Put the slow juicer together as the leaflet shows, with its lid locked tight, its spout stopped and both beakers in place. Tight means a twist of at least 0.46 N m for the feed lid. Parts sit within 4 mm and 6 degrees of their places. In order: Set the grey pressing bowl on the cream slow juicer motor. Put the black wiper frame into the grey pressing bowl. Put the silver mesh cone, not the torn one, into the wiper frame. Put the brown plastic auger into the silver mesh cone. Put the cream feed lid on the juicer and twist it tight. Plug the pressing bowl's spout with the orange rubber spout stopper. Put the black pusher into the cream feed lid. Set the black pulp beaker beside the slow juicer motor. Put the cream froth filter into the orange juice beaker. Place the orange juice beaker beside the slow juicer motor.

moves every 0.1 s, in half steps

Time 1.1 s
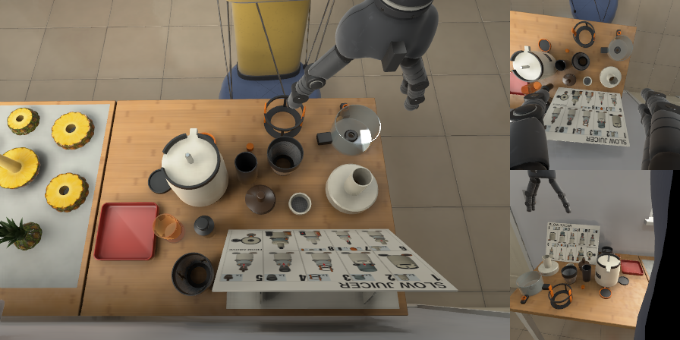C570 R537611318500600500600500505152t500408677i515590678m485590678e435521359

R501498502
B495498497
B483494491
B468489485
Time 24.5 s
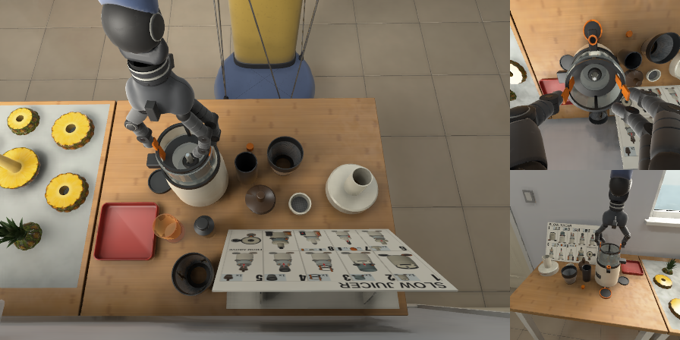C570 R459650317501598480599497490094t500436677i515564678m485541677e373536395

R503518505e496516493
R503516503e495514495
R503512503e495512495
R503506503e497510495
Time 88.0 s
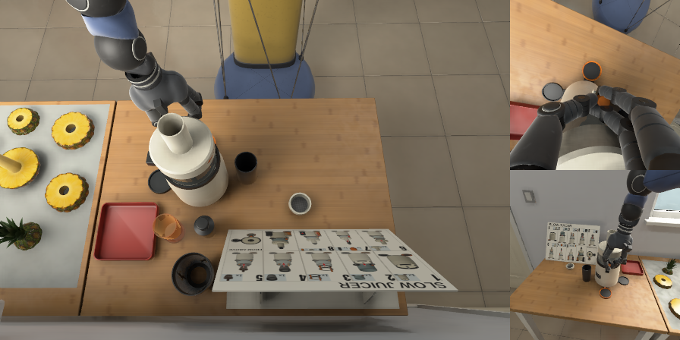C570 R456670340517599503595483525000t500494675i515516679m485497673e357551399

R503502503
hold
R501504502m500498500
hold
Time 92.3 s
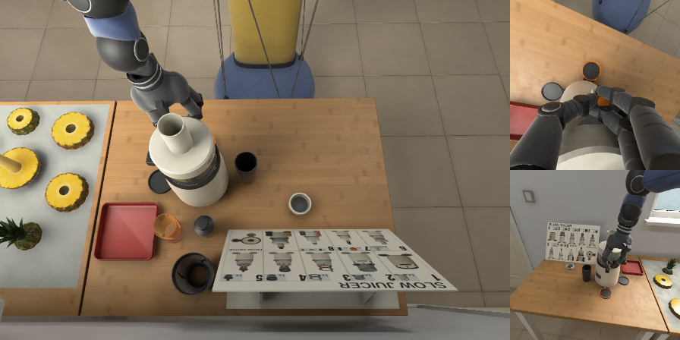C570 R457670340517599503595483525000t500494675i515513678m485495672e358551398

hold
R506508502
hold
R506506500
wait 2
R502502501
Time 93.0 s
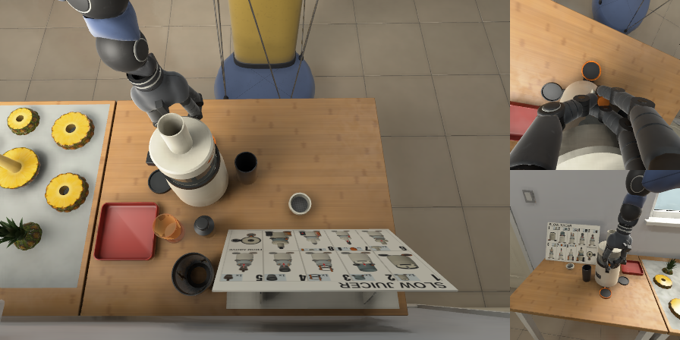C570 R456670340517599503595483525000t500494675i515513679m485495672e358551398

R500500500
R498496499
R496494499
R494490500
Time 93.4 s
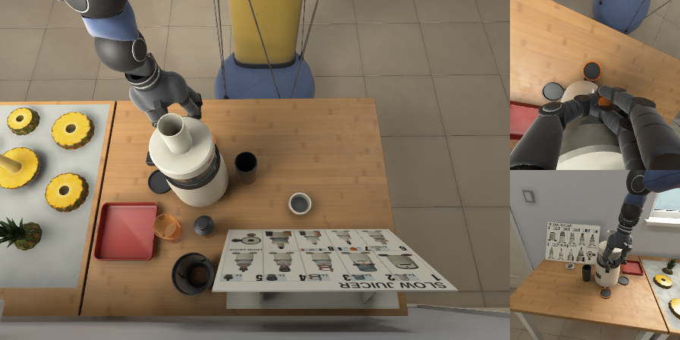C570 R456669340516599503595483525000t500495675i515515680m485496673e357551398

R494488500
Rt500512494i500486494m500498499
Rt500509495i500491496m500498499
R502494501t500511495i500489496m500496499
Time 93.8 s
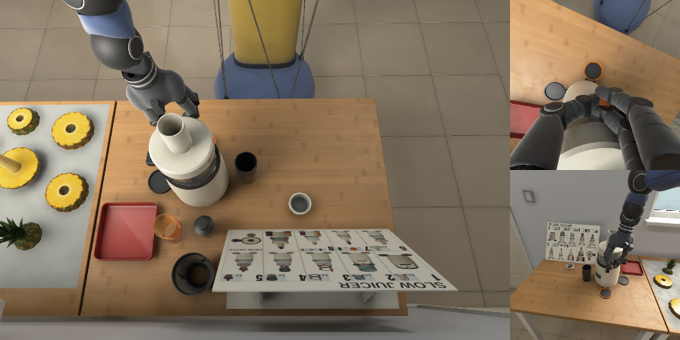C570 R455669340516599503595483525000t500497674i515509677m485497673e357551399

Ri500489495
hold
R504494501500500508500i500487495
R506494500500500516500t500512494
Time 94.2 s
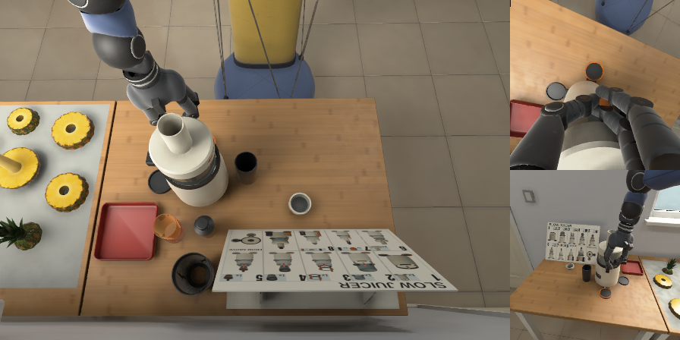C570 R455668340513599503596487525000t500498674i515509678m485496674e358550399

R510492501500502523500m500495498
R510492501501502525500
R508490500501500527500e581460462
R508490500501500527500i500488495e585460464
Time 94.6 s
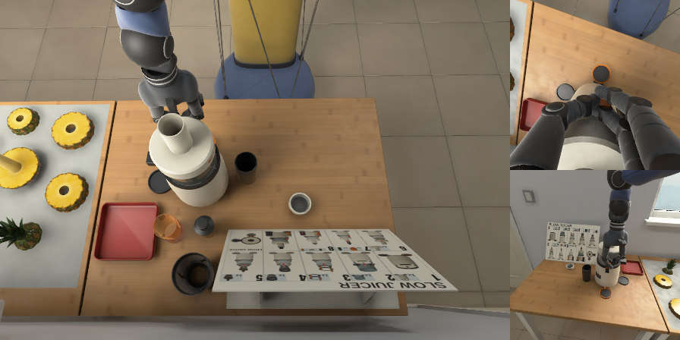C570 R455667340496600504597503525000t500499674i515508678m485496674e371542392

R510492501501500527500
R510494501501500527500
R508498500500500521500t500512494
R506502502500500515500i500487494
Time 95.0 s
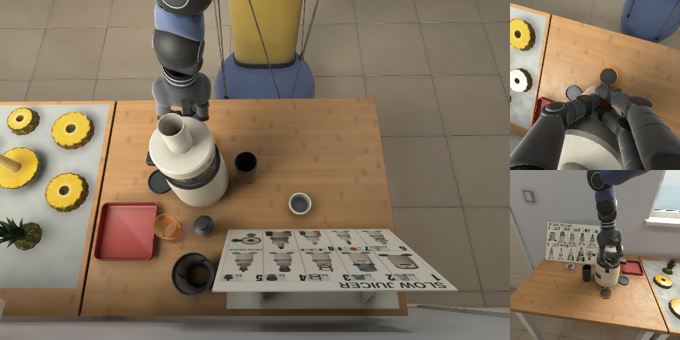C570 R456667340480598505595518525000t500498674i515509678m485495674e387536385

R502506501
R502508501m500495498
R501498502
hold
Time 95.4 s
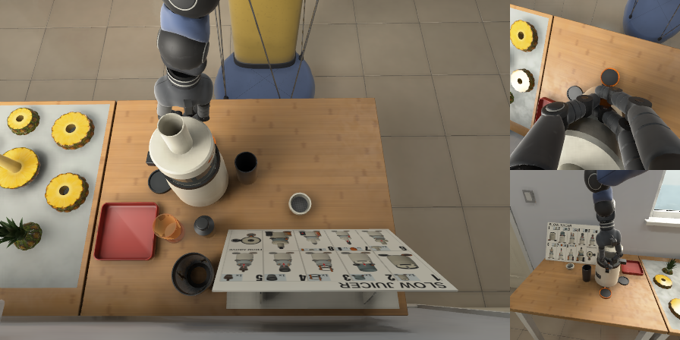C570 R456667340479598505595520525000t500498674i515509679m485495674e389536384

R502498501
hold
hold
hold
R504498501i500486493
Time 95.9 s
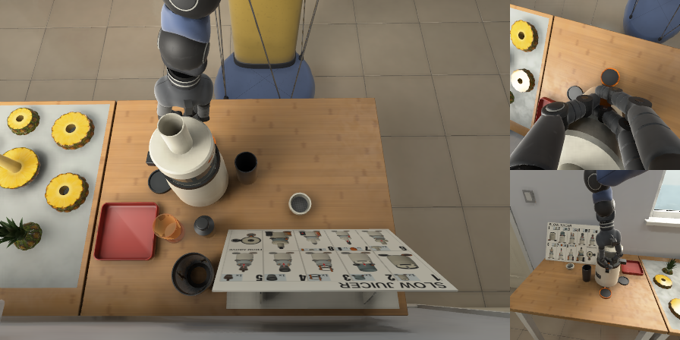C570 R456667340478597505595520525000t500498674i515509679m485495674e389536384

hold
R504500501
R502502501
hold
hold
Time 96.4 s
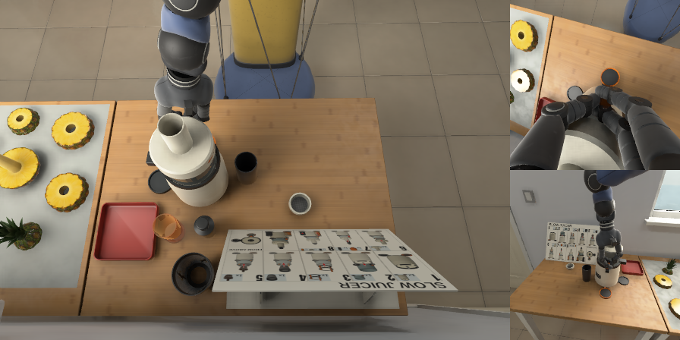C570 R456667340478598505595520525000t500498674i515509679m485495674e389536384

R504500501499500502500
hold
hold
hold
R502500501
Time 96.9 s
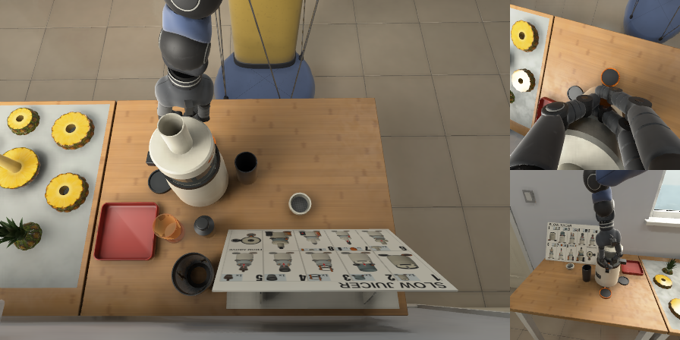C570 R456667340478597505595520525000t500498674i515509679m485495674e390536383

R499496502e505490504
Re510480507
R499500502e515480506
R499504502e512490501
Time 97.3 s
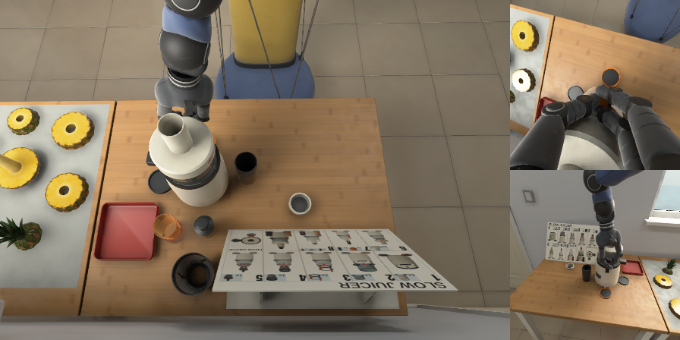C570 R456667340478597505595521525000t500498674i515510679m485495674e392533385

R499508502
R502508501
hold
Rt500513493
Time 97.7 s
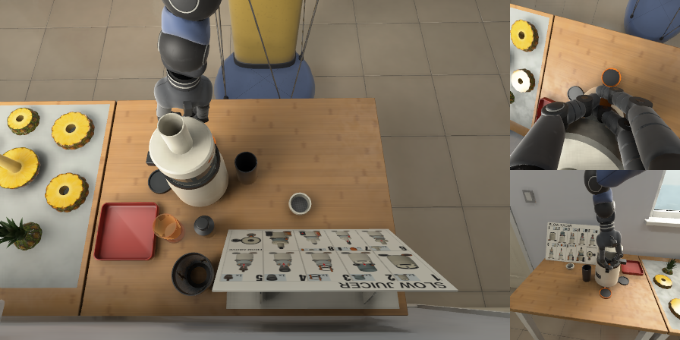C570 R456668340478597505595520525000t500498675i515511679m485494674e392532385

hold
hold
R504504501498506499500
R506504502494512500500
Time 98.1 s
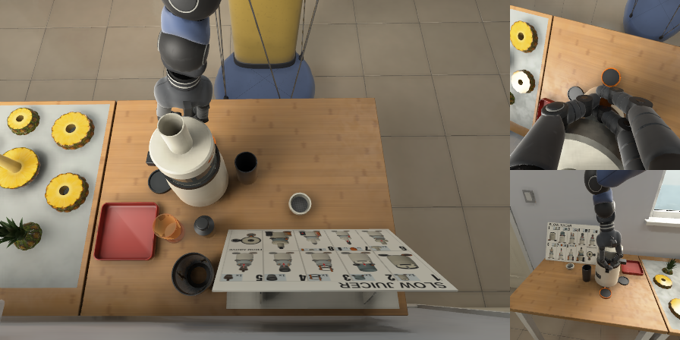C570 R456668340478597504595520522000t500498675i515511679m485494674e392532385

R506502500491514502500
R507502498489514501500
R507500498487510503500
R506498502485506502500
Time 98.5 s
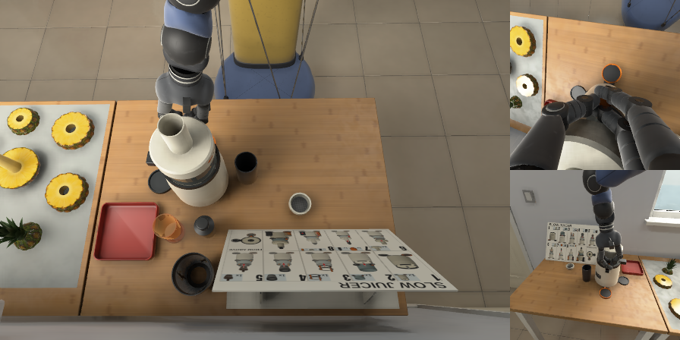C570 R456668340477597498596523513000t500499674i515508677m485494674e392532385

R506498502481504503500
R506496502481504503500
R506496502481502503500
R503498503481502503500e505492504
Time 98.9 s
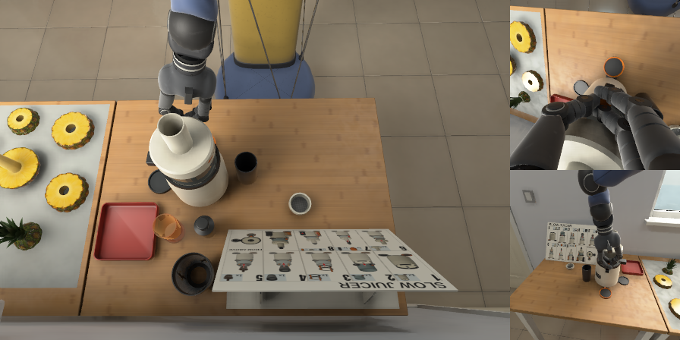C570 R456667340475596486596526508000t500499674i515507677m485494673e391531386

R503498503481502503500
R505496504483502501500i500488495
R504498501489502501500
Rt500493503i500501501m500513505
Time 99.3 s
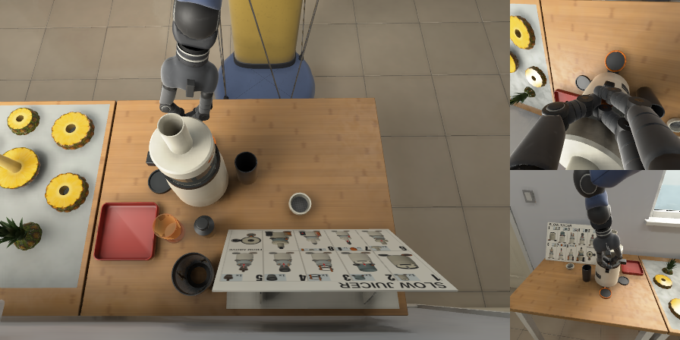C570 R456667340474594478596528505000t500499674i515507677m485494673e393529387

hold
hold
hold
hold
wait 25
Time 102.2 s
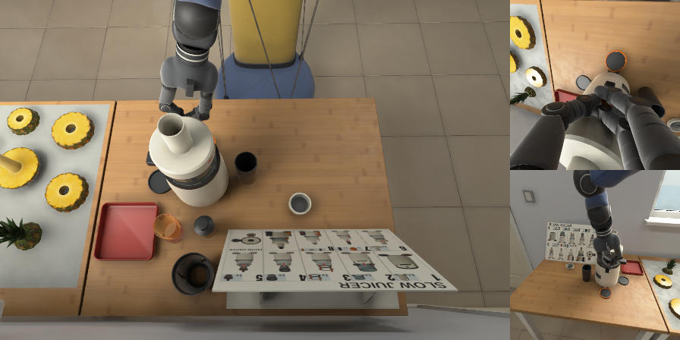C570 R456667340473594478596528505000t500498674i515508678m485495673e393529387

R501498504
R498498506
R498496508
R497492512
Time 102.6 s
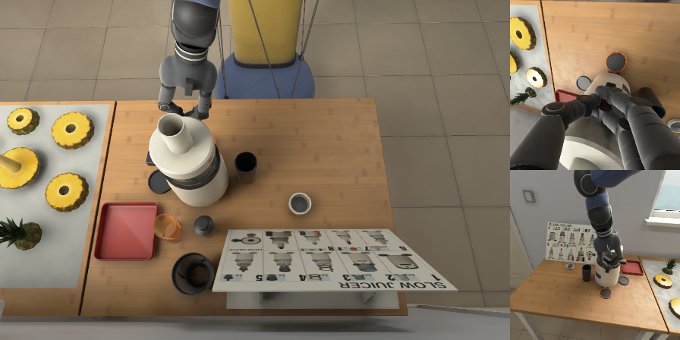C570 R456667341473594478596528505000t500499674i515509678m485495673e392528387

R497484512t500510495i500488495m500497500
R497478512t500493503i500499500m500512505
R498478508
R500480506t500493502
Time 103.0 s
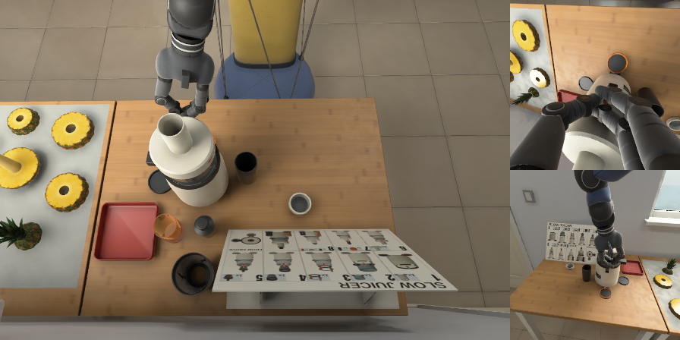C570 R455664342473594477596528504000t500499674i515509679m485495674e390527390

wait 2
Rt500495502i500499499m500511504
Rt500496502i500497499m500510504
Rt500497501i500497498m500509504
Rt500498501i500496498m500508504
R501496502
Rt500499500i500495498m500507503
R499498502
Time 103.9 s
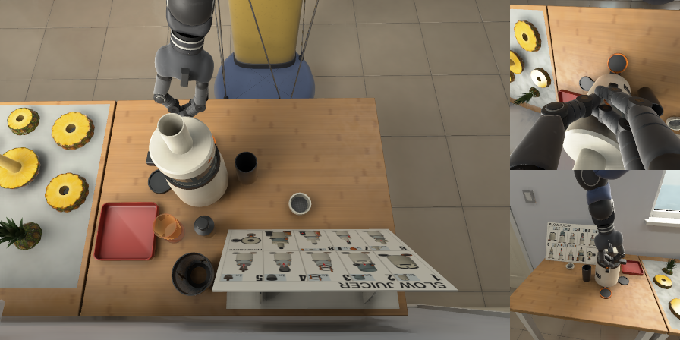C570 R455662343473594478596528504000t500499674i515508678m485495673e390526390

hold
R501498502t500501500i500494498m500506503
Rt500502499i500493497
Ri500494498
Rt500499501i500496499m500508504
Ri500496498
Rt500498501i500496499
Rt500494502i500499499m500511504
Ri500499500m500511505
Rt500495502i500498499m500510504
Rt500499500i500495498m500507503
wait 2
Rt500501500i500494498m500506503
Ri500493498
Ri500494498
Rt500496501i500497498m500509504
Rt500494503i500499500m500511505
Rt500495502i500498499m500510504
Rt500499500i500495498m500507503
Rt500496501i500497498m500509504
Rt500498501i500496498m500508504
Rt500501500i500494498m500506503
Rt500503499i500492497m500505502
Rt500499500i500495498m500507503
Rt500497501i500497499m500509504
Ri500496498m500508504
Rt500499500i500495498m500506503
Rt500500501
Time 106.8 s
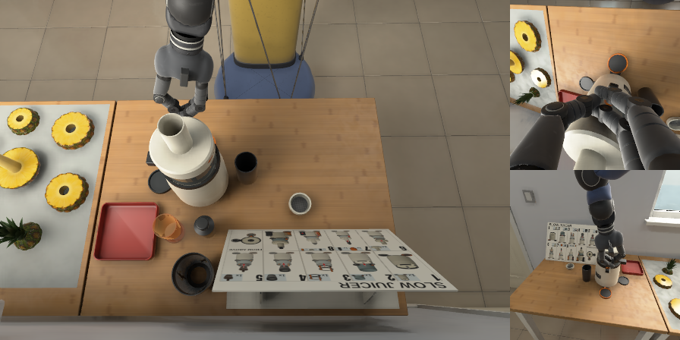C570 R454662343473594478596528504000t500499673i515508678m485495673e390526390

R510494503501502498500t500497501i500497498m500509504
R522490502502504494500t500493502i500499499m500512505e498500501
R535490500501504490500t500486503i500506500m500519505e496502501
R544492498499504487500t500480503i500515500m500527505
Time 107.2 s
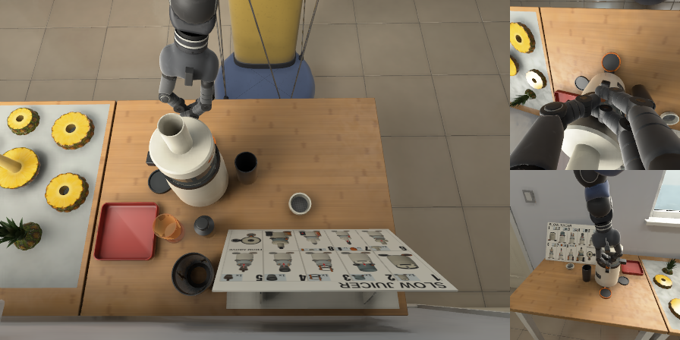C570 R460661343478595479597523502000t500498672i515511678m485495671e390526391

R545498496500506485500t500474504i500516500m500536506
R543502493500506485500i500520500m500535507
R538506492499504487500t500475506
R529506494500504492500t500474507
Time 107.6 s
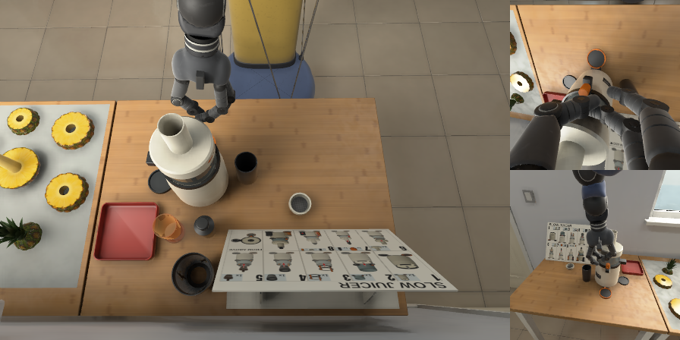C570 R468662341485597479599515499000t500497668i515531678m485495667e389529389

R519504497500502494500t500473508
Rt500472508
Rt500472508
Rt500471508
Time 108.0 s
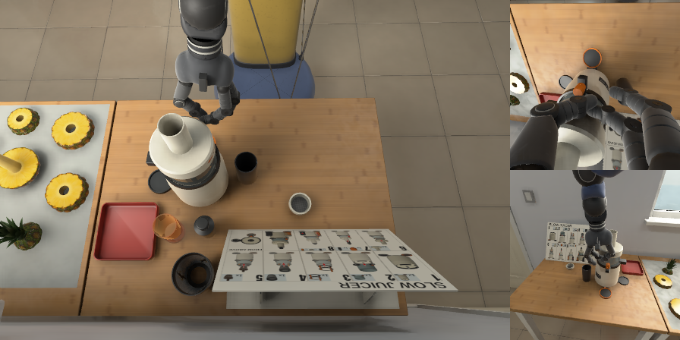C570 R469663340487597479599513498018t500481673i515533678m485511673e389530388

Rt500473508
Rm500513502
hold
R499502502
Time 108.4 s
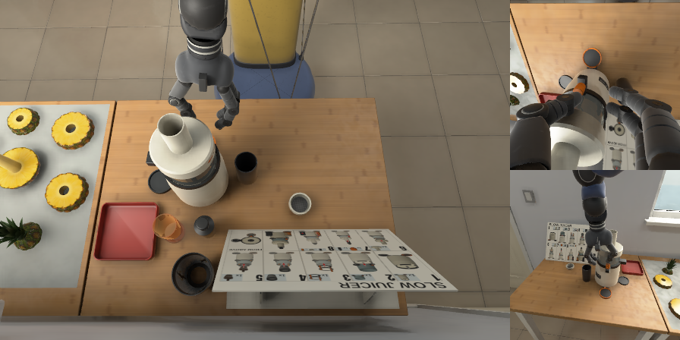C570 R469663340487597479599513498043t500466677i515533678m485531678e389530388

R496506501
R496508499
R498508499e499504498
R502508501e501504496
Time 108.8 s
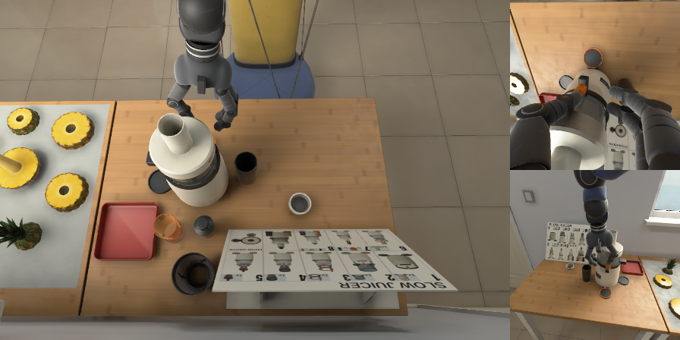C570 R468665340487597479599513498044t500466676i515533678m485532678e389531388

R502512501
R500514500
R500498500
R501498502501500498500t500499501
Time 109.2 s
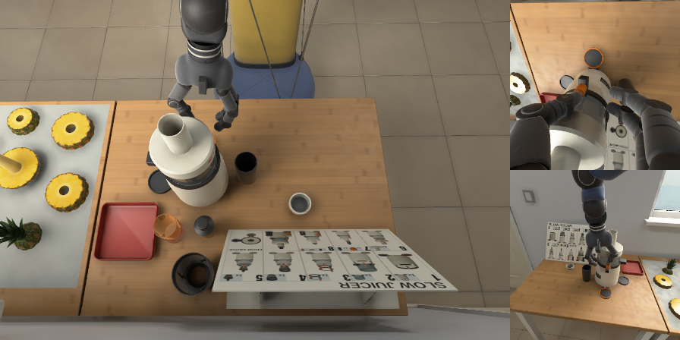C570 R468665340486597479599514498044t500466676i515533678m485532678e390530387

R501498502
hold
hold
Rt500501500
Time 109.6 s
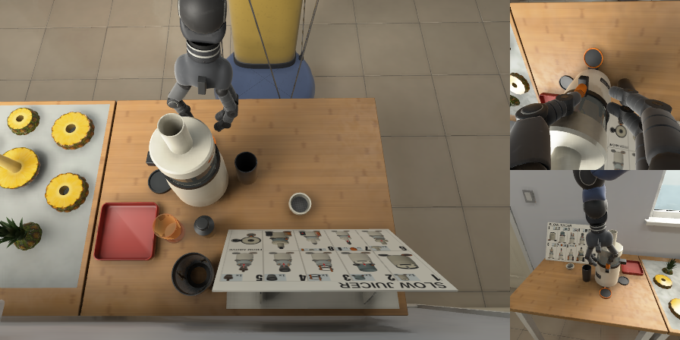C570 R468665340487597479599513498046t500464677i515533678m485532678e389530387

R499496504
R491492510501502498500
R482490520501506498500
R474496532499508498500
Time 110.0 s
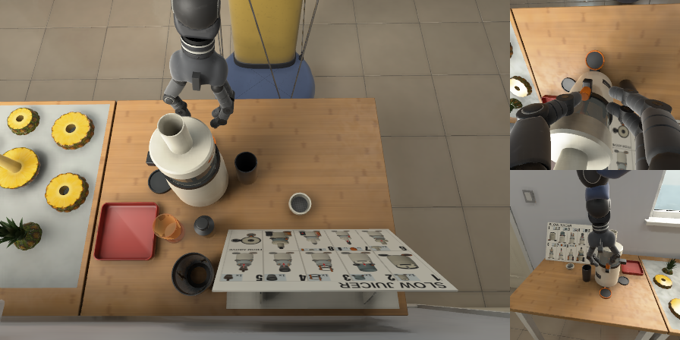C570 R465664342487597480599512495045t500465677i515533678m485532678e386530389

R473510536499508498500
R476526527
R480538513e483524493
R486540506
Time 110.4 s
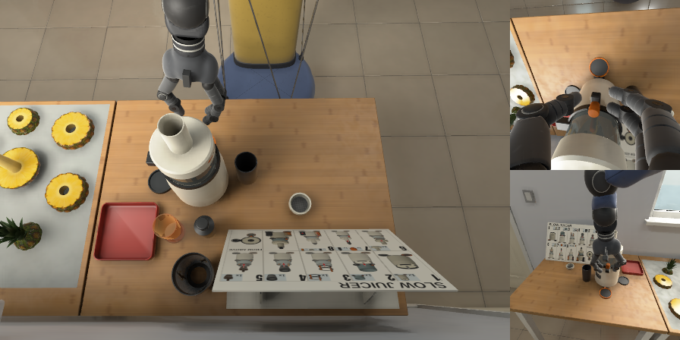C570 R460670347488597480599511492045t500465677i515533678m485532678e381534390

R491532504
R493520504
R491510504
R491500502
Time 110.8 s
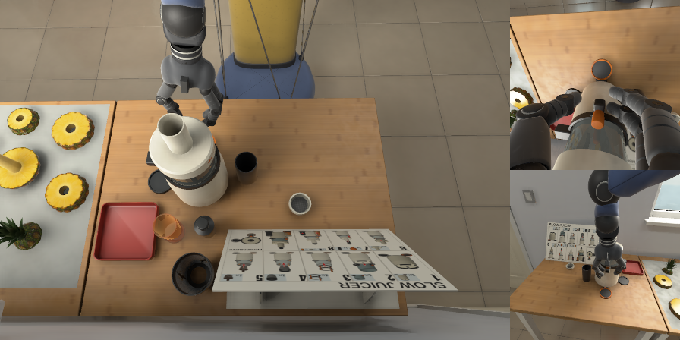C570 R458674347488597480599511492045t500465677i515533678m485532678e379537389

R491496502
R491496502
R493498504
hold
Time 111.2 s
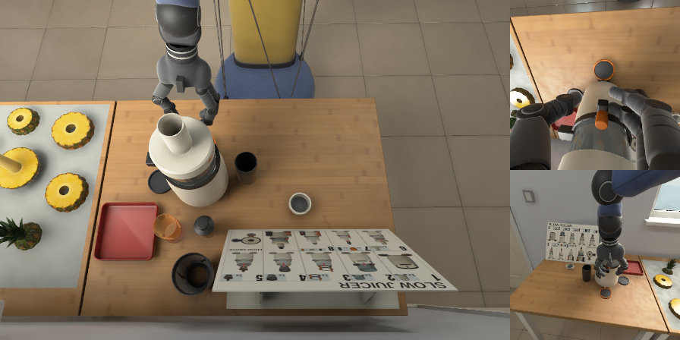C570 R456674347488597480599511492046t500465677i515533678m485534678e377537390

R499496502
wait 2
R499498504
R497498503
Rm500498500
